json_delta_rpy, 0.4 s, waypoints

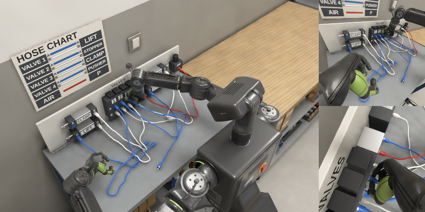R 681 22 102, 39 55 -74, 0 -80 -60, 1, tips 16 36 105, 18 59 108, 6 45 62, -10 43 56, -22 42 50. L 359 345 181, -16 -65 -74, -97 25 -1, 14, tips 17 -27 106, 17 -68 108, 6 -43 74, -10 -40 66, -22 -40 59. Base. Camera -284 616 1147, 55 -46 -70, -67 -74 -4

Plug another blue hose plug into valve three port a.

{"right": {"position": {"x": -3.0, "y": -0.5, "z": -0.6}, "rotation": {"roll": 0.0, "pitch": -3.3, "yaw": -1.9}, "grip": 0.00, "thumb": {"thumb_x": 4.1, "thumb_y": 13.9, "thumb_z": -7.1}, "index": {"index_x": 3.8, "index_y": -17.0, "index_z": -9.7}, "middle": {"middle_x": 0.0, "middle_y": 0.0, "middle_z": -0.1}, "ring": {"ring_x": -0.3, "ring_y": -0.6, "ring_z": 0.3}, "little": {"little_x": 0.5, "little_y": -0.4, "little_z": 0.3}}, "left": {"position": {"x": 1.9, "y": -0.3, "z": -0.6}, "rotation": {"roll": 0.0, "pitch": 0.1, "yaw": 0.0}, "index": {"index_x": 0.4, "index_y": -0.5, "index_z": -0.1}, "middle": {"middle_x": 0.0, "middle_y": 0.0, "middle_z": 0.1}, "ring": {"ring_x": -0.1, "ring_y": -0.2, "ring_z": -0.7}, "little": {"little_x": 0.1, "little_y": 0.0, "little_z": 0.1}}, "base": {"forward": 0.7, "left": 0.1, "turn_left": 0.0}}
